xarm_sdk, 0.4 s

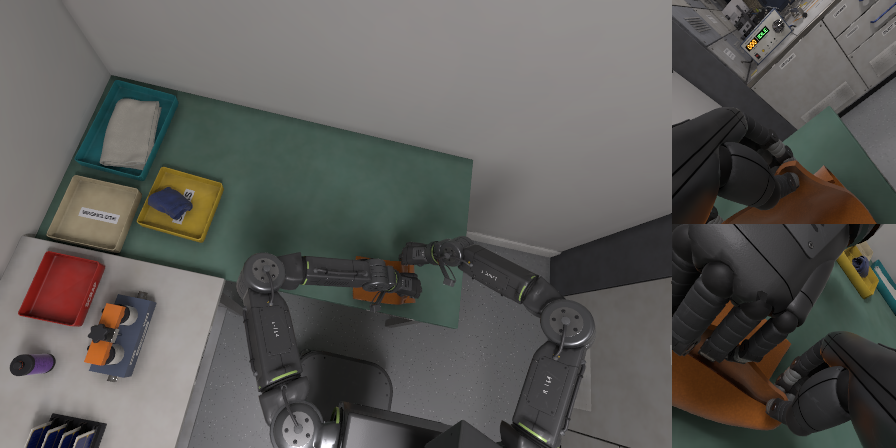R 523 -31 110, 9 -14 -99, -10 98 -15, 0, tips 14 35 103, 17 47 106, 4 43 104, -11 40 103, -23 40 92. L 429 -39 110, 3 -21 -98, -11 97 -21, 0, tips 12 -37 102, 19 -49 105, 4 -47 105, -10 -43 102, -24 -44 92. Base. Camera 217 255 1213, 32 -4 -95, 21 -97 11
right.set_servo_cartesian([522.9, -31.3, 110.4, -171.5, 4.3, -173.6])
right.set_gripper_position(0)
right.move_thumb(13.7, 34.5, 103.2)
right.move_index(16.9, 47.0, 105.6)
right.move_middle(3.8, 43.2, 104.4)
right.move_ring(-10.7, 39.6, 102.5)
right.move_little(-23.3, 40.4, 91.8)
left.set_servo_cartesian([429.2, -39.5, 110.0, -167.7, 0.3, -173.4])
left.set_gripper_position(0)
left.move_thumb(12.4, -37.3, 102.5)
left.move_index(18.7, -49.3, 105.4)
left.move_middle(3.6, -47.4, 104.6)
left.move_ring(-10.5, -42.9, 102.5)
left.move_little(-23.6, -44.5, 91.8)
base.move(0.0, 0.0, 0.0)

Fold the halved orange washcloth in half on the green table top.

right.set_servo_cartesian([521.6, -11.2, 121.2, -168.0, 5.4, -173.7])
right.move_thumb(15.2, 48.6, 97.0)
right.move_index(16.5, 34.8, 100.6)
right.move_middle(4.1, 39.1, 102.3)
right.move_ring(-10.7, 39.5, 102.5)
right.move_little(-23.2, 40.4, 91.8)
left.set_servo_cartesian([427.5, -18.9, 119.7, -162.9, 0.5, -173.4])
left.move_thumb(14.8, -50.5, 96.6)
left.move_index(17.1, -38.6, 101.2)
left.move_middle(3.8, -43.4, 102.7)
left.move_ring(-10.5, -43.2, 102.4)
left.move_little(-23.5, -44.4, 91.8)
